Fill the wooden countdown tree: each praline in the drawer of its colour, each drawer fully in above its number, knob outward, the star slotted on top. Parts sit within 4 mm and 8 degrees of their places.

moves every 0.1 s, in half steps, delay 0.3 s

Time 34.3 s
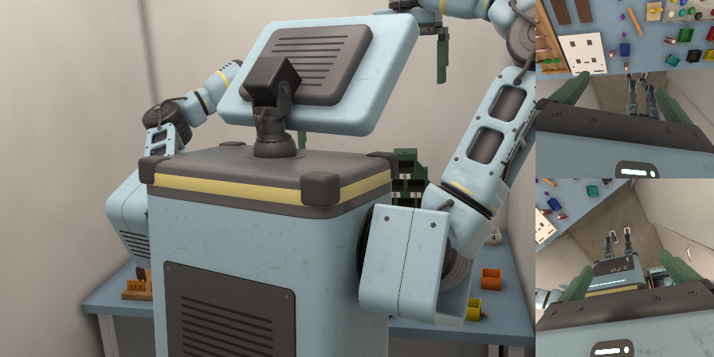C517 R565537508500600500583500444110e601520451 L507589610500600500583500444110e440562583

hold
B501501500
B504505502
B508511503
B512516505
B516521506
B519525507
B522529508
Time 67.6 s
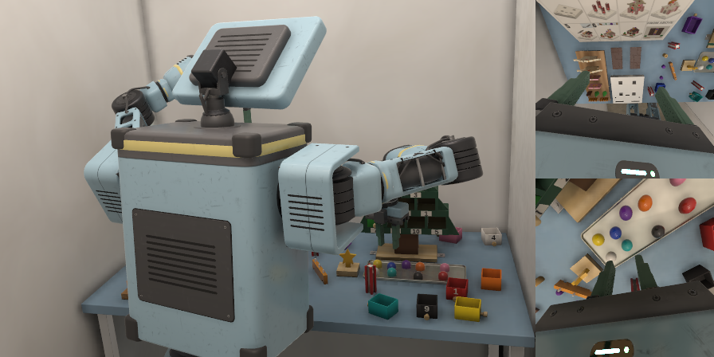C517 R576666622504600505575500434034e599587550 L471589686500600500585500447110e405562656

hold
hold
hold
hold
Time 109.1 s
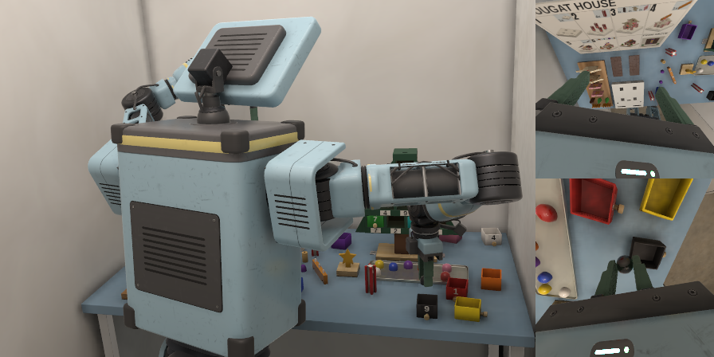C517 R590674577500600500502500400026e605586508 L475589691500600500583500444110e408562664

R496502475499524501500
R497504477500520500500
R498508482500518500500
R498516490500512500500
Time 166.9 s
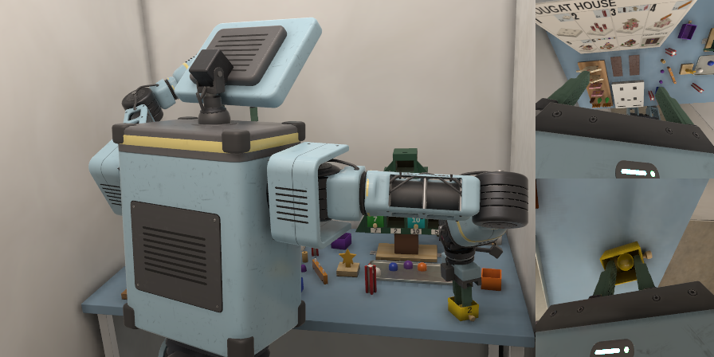C517 R610685563507600501509500400030e603592496 L475589691500600500583500444110e408562665

R497500503502536504500
R497502500502534504500
R500500500500532503500
R499498501500532503500
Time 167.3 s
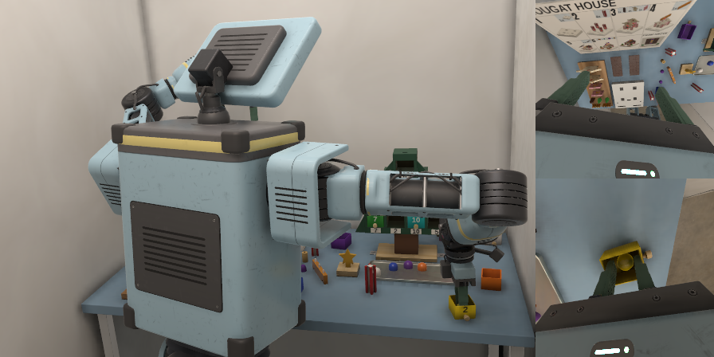C517 R609686564503600499482500402030e604592497 L475589691500600500583500444110e408562665

R496500502503528503500
R496500502503524503500
R496500502500518503500
R497500503499512501500
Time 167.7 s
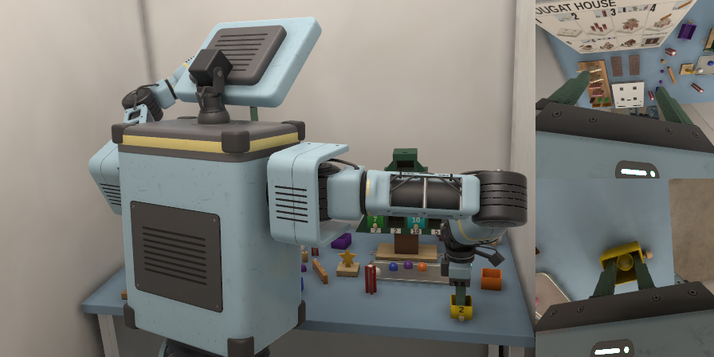C517 R609685564501600500460500408030e604592497 L475589691500600500583500444110e408562665

R499502501500498500500
R501500499500484500500
R501500499500486500500
hold
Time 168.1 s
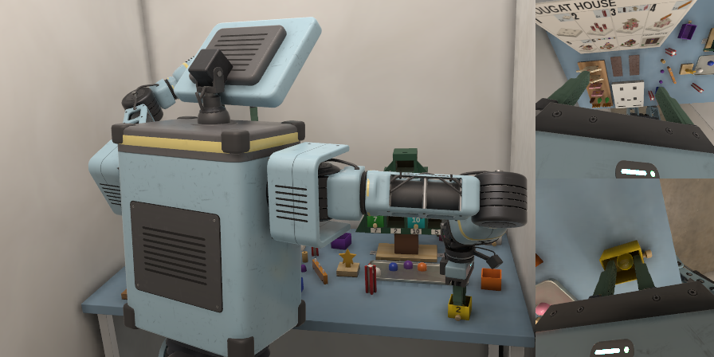C517 R608686564500600500453500412030e604593497 L475589691500600500583500444110e408562665

hold
R501486499
R503470500
R503462500
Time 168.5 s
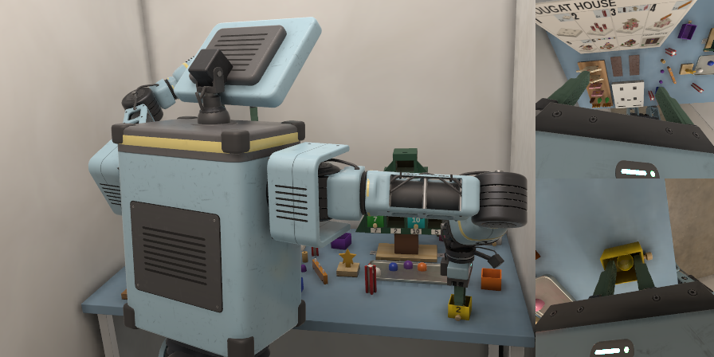C517 R608686564500600500458500409030e604593497 L475589691500600500583500444110e408562665

R500462497
R499470499500496500500
R497478500500490497500
R499490499498484496500
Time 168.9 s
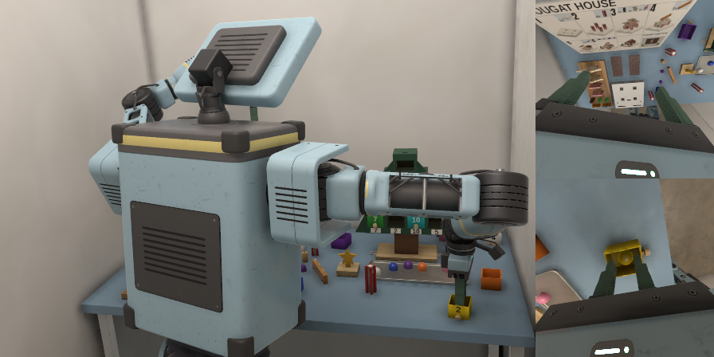C517 R609678564500600500458500409030e603591494 L475589691500600500583500444110e408562665

R499496499497480494500e502492504
R498500496497474492500
R497500497498470490532
R497502494498468490500
